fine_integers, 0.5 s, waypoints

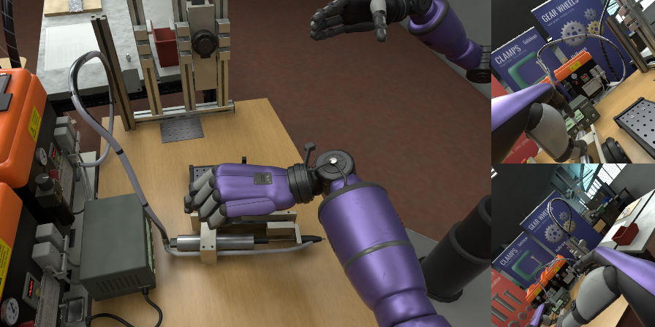R 669 -49 394, -7 99 -9, 100 7 0, 168, tips 26 -18 216, 37 182 218, 7 183 219, -22 184 213, -49 181 180. L 751 587 137, 44 28 -85, -71 -47 -52, 47, tips 26 -31 217, 26 -133 219, 11 -76 130, -17 -70 115, -37 -68 104. Camera 443 969 863, 32 -59 -74, -86 -51 3
66889,-4860,39362,-12191,-13118,-11142,16800,2624,-1844,21621,3686,18236,21831,698,18311,21929,-2189,18382,21281,-4908,18074,18002,75133,58695,13730,-23232,12529,-3557,4721,2631,-3098,21747,2624,-13273,21930,1062,-7604,12971,-1705,-7000,11539,-3706,-6844,10391

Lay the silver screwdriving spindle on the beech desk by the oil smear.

66866,-4844,39384,-12168,-13120,-11155,16800,2614,-1840,21622,3689,18233,21832,691,18310,21930,-2195,18379,21282,-4912,18070,18005,75169,58530,8522,-23130,12485,-3557,4735,2631,-3086,21736,2614,-13238,21926,1044,-7641,13008,-1726,-7025,11440,-3663,-6835,10402
